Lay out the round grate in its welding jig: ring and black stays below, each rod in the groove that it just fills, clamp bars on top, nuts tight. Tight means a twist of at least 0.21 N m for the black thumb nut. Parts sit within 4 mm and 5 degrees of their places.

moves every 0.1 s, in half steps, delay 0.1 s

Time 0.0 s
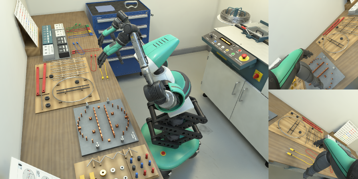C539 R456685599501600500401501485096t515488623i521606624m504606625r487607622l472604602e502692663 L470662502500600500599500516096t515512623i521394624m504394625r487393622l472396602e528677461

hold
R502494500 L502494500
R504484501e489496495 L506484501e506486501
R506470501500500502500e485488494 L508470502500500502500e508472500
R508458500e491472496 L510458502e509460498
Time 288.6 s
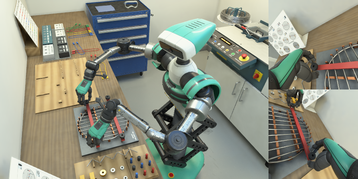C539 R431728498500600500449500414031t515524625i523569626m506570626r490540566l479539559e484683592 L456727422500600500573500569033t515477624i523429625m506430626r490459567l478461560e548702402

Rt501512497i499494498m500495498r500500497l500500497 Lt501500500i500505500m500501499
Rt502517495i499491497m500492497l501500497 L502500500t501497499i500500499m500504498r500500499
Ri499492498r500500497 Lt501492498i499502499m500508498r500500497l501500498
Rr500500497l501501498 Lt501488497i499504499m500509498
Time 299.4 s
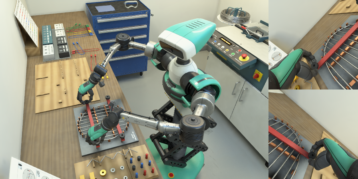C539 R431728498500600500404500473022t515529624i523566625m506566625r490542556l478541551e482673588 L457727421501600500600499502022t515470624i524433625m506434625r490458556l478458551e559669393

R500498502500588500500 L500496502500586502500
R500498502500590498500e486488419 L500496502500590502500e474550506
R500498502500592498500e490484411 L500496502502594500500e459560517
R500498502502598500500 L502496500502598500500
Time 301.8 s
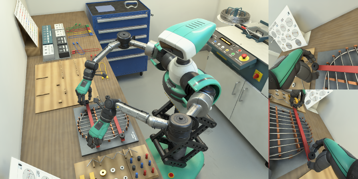C539 R430728498500600501461501408039t515520624i524574625m506574625r490540566l479539560e484671591 L456727421499600501560500580039t515480624i524426625m506426625r490460566l478461559e548673399

R498502501500406500500i500500501m500499500 L500500500499404498500t501497500i499501500m500501500
R498500500500396500500t500507499i500497500m500497500r500500499l500500498 L498498500499396498500t501492499i499503500m500503500r500499498l500500498
R500500498500390500500t500503500i500496500m500497500r500500501l501500500 L502502500500392498500t500496500i500503500m500504500r500499500l500501500e432494583
R503498497500396500500t500508501i500491500m500491501 L502502500500398498500t500492500i500509500m500509500e438478588
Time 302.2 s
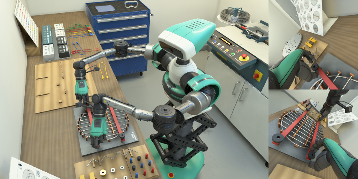C539 R430728498500600500531500405033t515524624i524572625m506572625r490540565l479539559e480682580 L456727421500600501492499600032t515476624i523428625m506428625r490460565l479461559e534673411

R502498499500434500500t500499500i500499500m500500501r500500501l500500501 L500496500498434500500t499500500i501500500m499500500r500500501l500500501
R502498499t500507499i499497499m500497499r500500498l500500499 L502496500t501494498i500501499m500500499r500500499l500499499
R502498500502496500500t501512496i499496498m500497497r500500497l500500497 Lt501490497i499501499m500502498r500500497l501500497
Rt501517496i499491498m500491497r500500497 Lt501489497l501500497
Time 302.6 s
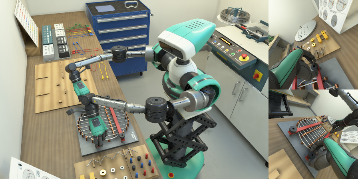C539 R430728498500600500566499425024t515528624i523567625m506567624r490540565l479539558e477682563 L456727421500600500454500589026t515473624i524432624m506432624r490459565l479461558e526671423

Rr500500497l501500497 Lt501488497i499504499r500500497l501500497
R502498499502508500500r500500497l501501497 L500498498500508500500r500500497l501500497e502488499
R502498500502546500500r500500497 L501498496500544500500t501487497i500505499m500505499e522464474
R500500500500586500500r500500497l500500498 L503498497500586500500r500500497l500500498
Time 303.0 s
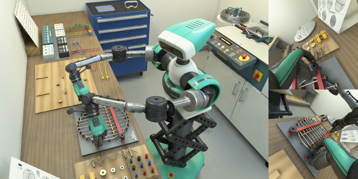C539 R430728498500600501561500421022t515528624i523565625m507565624r490540562l479540555e477682563 L456727422500600500460500591022t516471623i523434624m506433624r490460561l479461555e526670423

R501498502498606500500r500500497l500500498e520494618 L505498497500606500500r500500497l500500498
R502498500498610500500 L503498497500610500500
R500498500498602501500 L503500497500602500500t499487496r500499498l500499498
R500498500498592501500t503514496i499493498m499494498r500501498l500501498 L503498497500594500500
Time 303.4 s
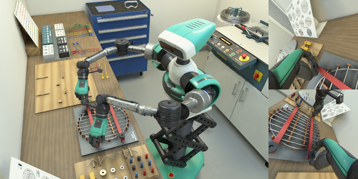C539 R430728498501600501490501401022t514529624i524566625m507565625r491540559l479540553e481681585 L456727422500600500533500594022t517471624i523435624m506434624r491460558l479461553e538664409

R500498500498588501500e514466530 L503498497500592500500t498486496r499499498
R500498498498588500500 L501498496500590502500r499499499l500499499e564506453
R500498498498590500500r499501499l500501499e499488496 L501498496500590502500r499499499
R500498498500592500500 L500498498500592500500
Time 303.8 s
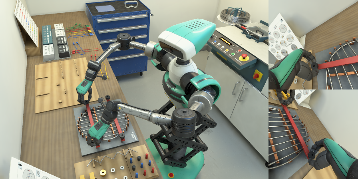C539 R430728498501600500426500433021t515529624i524566625m506565624r490541557l479541551e484675592 L456727422501600500588499547022t517471624i523435624m506434624r490458557l478459551e554666396

R500498498500596500500 L500498498502596500500
R500498498500594500500r500502499 L501498496501594502500t498487496r500499499l500499500
R500498500500588500500 L501498496501590504500
R498498500500588500500 L499498498501588502500
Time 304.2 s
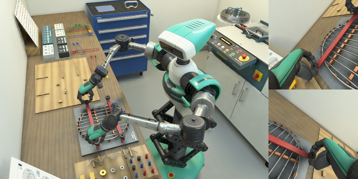C539 R431728498500600499400500494021t515529624i524566625m506565624r490543556l478541551e481674583 L457727422501600500598499482022t516470624i523434624m506433624r490457556l478458551e560671392

R498498500500592498500e484488416 L496496499500590502500e478548505
R498498500500596498500e488484409 L498496500500596502500e459560517
R498498500502600499500 L499498498501602502500
R500500500502606499500t501513497i499494499m500496499e499502397 L496498499502608500500t499489497i500503499
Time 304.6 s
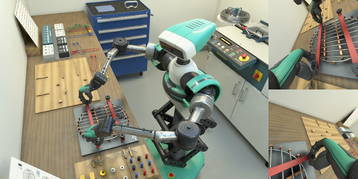C539 R431728498499600499419500559022t515528624i524565625m506564624r490543556l478541551e478672565 L457727421501600499564499423022t516470624i524434624m507433624r490457556l478458551e552682396

R501500502500604498500t501506499i500498500m500499500e505488397 L496498501500606500500t500496499i500502500m500502499
R501500502500598498500t501500500i500501500m500501500e514478403 L496498501500598500500t500501500i499500500m499500500
R500500500500560498500t501500500e515474434 L498496501500560500500i500499500m500499500
R500498500500488498500t501499500i500502500m500502500 L499496504500488500500t499502500i500499500m500499500
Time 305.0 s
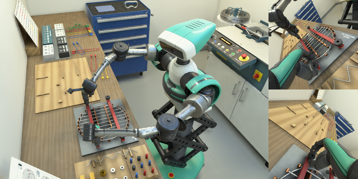C539 R430728498499600500471500596024t514526624i524566625m506566625r490543556l478541551e480668546 L456727421500600500506500400025t518472624i523433625m506432624r490457556l478458551e535682410

R501498502500430500500t501499500i500502500m500502500 L501498502500432502500t498501500i500498500m501497500
R503498503500404500500t501497500i500505500m500504500e495470583 L504498501500404502500t498503500i500496500m500495500
R502498500500396500500t500493499i500506500m500506500r500498504l500499503 L501498502500396500500t499507500i500494500r500500503l500502504
R502498500500396500500t500494499m500506500 L501498502501396502500m500497501r500501504l500501503e581478451
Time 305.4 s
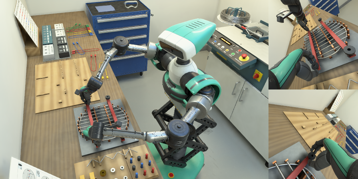C539 R430728498500600500427500568030t515524625i524569625m506569625r490543556l478541551e479664557 L456727421501600499555499416030t516474624i524430625m507429624r490457556l478458551e547683399

R500500502500400500500t500496500r500498507l501498506 L500498502501400502500i500498501r500502507l501502506
R500498500500404500500t500499500l500499503e512498589 L500498502501406502500i500499501m500499501r500501504l501500503
R500498500500406500500i500501500r500500504 L500498502501408502500r500499504l500500503
R500498500500406500500r500500502l500500502 L501500502500408502500r500500502l500500502
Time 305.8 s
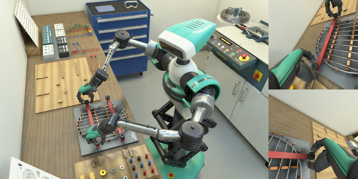C539 R430728498501600501400501494039t515519624i524573625m506574625r490541563l478539556e482663580 L456727421501600500598499482039t515480624i524426626m506426625r490459563l478460557e560677392

R500498500498404500500r500500502e518518566 L500498500500404500500r500500502e486494507
R500500500498404500500r500500502 L498498501500402500500
R498500501498408501500l500500502 L498500500498406500500r500501501l501500501
R496500501498412501500 L498500500498412500500r500501501
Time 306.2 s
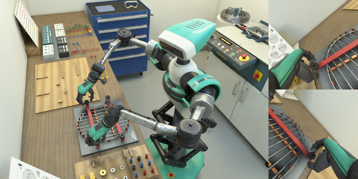C539 R431728498501600501422501437039t515520624i524574625m506574625r490541565l478539558e484666589 L456727421500600501591500542039t515480624i524426626m506426625r490459564l478460558e557676393

R496498499498416500500 L498500500498414500500e440488539
R499498498498416500500l501500501e487554487 L500500500499414498500r500500501l500501501
R498498500498414500500t500502500i500499500m500499500e484562472 L500498498499414498500t500499501i500503500m500502500r500500501e432486552
R500502502500406498500m501500500 L500500498499406498500t500498500i500502499
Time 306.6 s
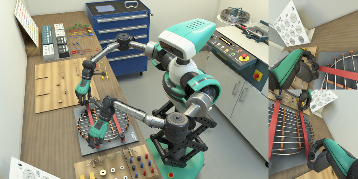C539 R430729498500600501482500402039t515520624i524574625m506574625r490541566l479539559e482677589 L456727421500600501541500591039t515480624i524427626m506427625r490460566l479461560e542674403

R498498500500396500500t500507500i500497500m500498500r500500499l500500499 L498498500500396498500t500493499i500504499m500504499r500500498l500500499
R500502498500390500500t500503500i500497500m500497500r500499500l500499500 L501502502500390498500t500497500i500505500m500504500r500501500l501500500e429496584
R503502497500394498500t500507500i500492500m500491500 L504502501499394498500t500492500i500509500m500509500r500500501e438478588
R505498497500430498500t500503501i500495501m500495501l500500501 L502496500499430498500t500501500i500499500m500500501r500500501
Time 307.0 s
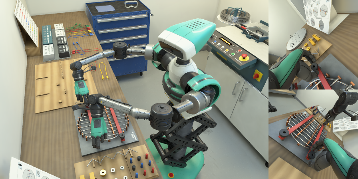C539 R430729498500600499556500417030t515525624i524570625m506570625r490540566l479539559e478682568 L456728421499600500465500594028t515475624i524433625m506432625r490460566l479461559e528672419

Rt500505499i500498500m500499500l500501499 L502496500500472498500t500493499i499501499m500503499r500499499l500500499
R502498500502496500500t501511498i499497499m500498499r500500497l501501498 Lt501488497i499502499m500504498r500500497l500500497
R502498500t501515496i499494498m500496498l501500497 Lt501485496i499506498m500507497r500500497
R500498500502504500500i499495498r500500497l501500497 L502498500500506500500i500505499r500500497l501500497e502486499
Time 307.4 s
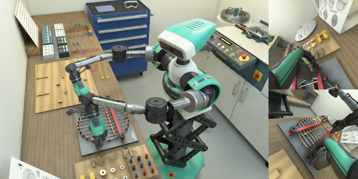C539 R430728498501600500566499425023t515529624i523567625m506567625r490540564l479539558e477682563 L456727421500600500454500589023t516472624i523434624m507434625r490460564l479461557e526672423

R500498498502540500500t501515496i499493498m500493498r500500497 L500498498500542500500t501486497i500505499m499507498r500500497l501499497e522464474
R500498500500584500500t501514496r500500497l500500498 L500498498500582500500r500500497
R502498500498606501500r500500497l500500498e521492622 L504498499500604500500r500500497l500500498e562466426
R502498500498608501500r500500497l500500498 L504498499500610500500t498487496r500500497l500500498
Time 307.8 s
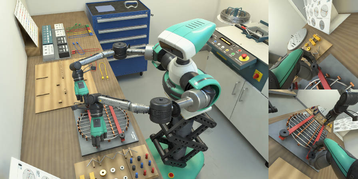C539 R430729498500600501531501405022t515530624i524567625m506566625r490540561l479539555e478682574 L456727421500600500492500600021t518471624i523436624m506435625r490460561l479460555e530667417

R502498500498602500500i499492498l500501498 L502500499500604500500l500500498
R500498498498594500500e519470550 L502498499500594500500t496487496r500499498l500499498
R500498498498590500500r500501498l500501498 L503498497500590500500r500499498
R500498500498588500500 L503498497500590500500
